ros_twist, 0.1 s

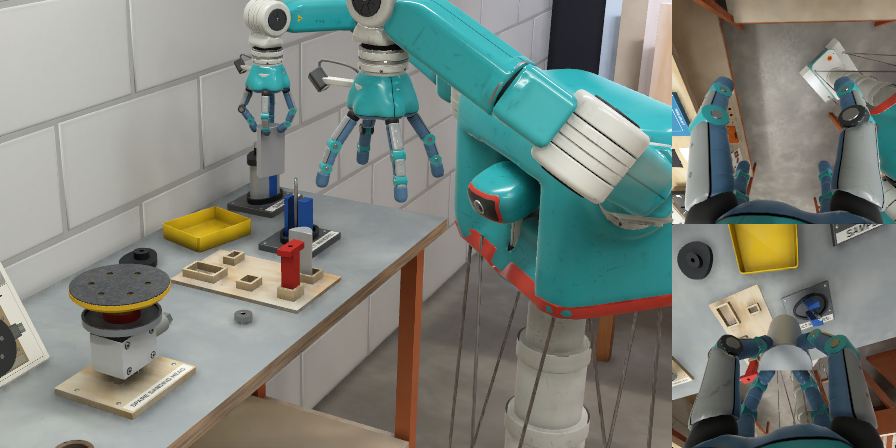R 389 -493 267, 0 0 -100, -94 33 0, 35, tips 0 -25 122, 28 0 122, 0 24 121, -24 0 121. L 418 276 419, 0 0 -100, 0 -100 0, 126, tips 0 73 123, 73 0 123, 0 -73 123, -73 0 123. Base. Camera 795 1379 801, -26 -90 -36, -96 28 1

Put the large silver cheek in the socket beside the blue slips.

right_twist: {linear: {x: -0.139, y: -0.090, z: -0.008}, angular: {x: 0.01, y: 0.01, z: -1.72}}
right_gripper: {position: 0.021}
right_thumb: {thumb_x: 0.000, thumb_y: 0.000, thumb_z: 0.000}
right_index: {index_x: -0.010, index_y: 0.000, index_z: 0.000}
right_middle: {middle_x: 0.000, middle_y: 0.000, middle_z: 0.010}
right_ring: {ring_x: 0.000, ring_y: 0.000, ring_z: 0.000}
left_twist: {linear: {x: 0.000, y: 0.000, z: 0.000}, angular: {x: 0.00, y: 0.00, z: 0.00}}
left_gripper: {position: 0.126}
left_thumb: {thumb_x: 0.000, thumb_y: 0.000, thumb_z: 0.000}
left_index: {index_x: 0.000, index_y: 0.000, index_z: 0.000}
left_middle: {middle_x: 0.000, middle_y: 0.000, middle_z: 0.000}
left_ring: {ring_x: 0.000, ring_y: 0.000, ring_z: 0.000}
cmd_vel: {linear: {x: 0.000, y: 0.000}, angular: {z: 0.00}}
